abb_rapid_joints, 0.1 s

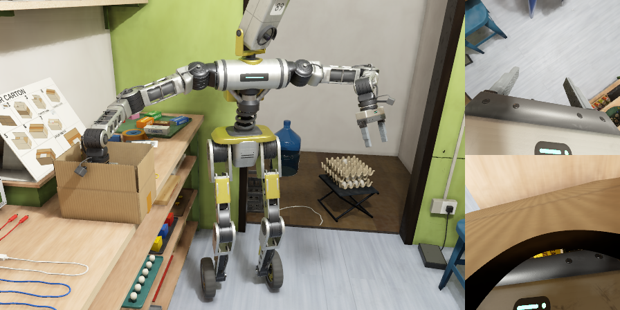R joints 53 67 -55 54 78 -83 2, 430 -590 51, 0 0 -100, -31 -95 0, 54. L joints 47 86 -45 124 67 -80 63, 408 397 180, 38 17 -91, 42 -91 1, 90. Torso joints 438. Base. Camera 1618 -411 675, -90 20 -38, 21 98 1
T_ROB_R: MoveAbsJ [53.0,66.9,-54.7,53.9,78.5,-82.5,1.7], vmax, fine, tool0;
T_ROB_R: g_MoveTo 54.0;
T_ROB_L: MoveAbsJ [46.5,85.8,-45.4,123.7,66.5,-80.5,63.0], vmax, fine, tool0;
T_ROB_L: g_MoveTo 90.0;
Set_torso [438.0];
Set_base [0.0,0.0,0.0];

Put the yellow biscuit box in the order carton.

T_ROB_R: MoveAbsJ [52.8,66.6,-54.7,53.5,78.4,-82.2,1.5], vmax, fine, tool0;
T_ROB_R: g_MoveTo 48.2;
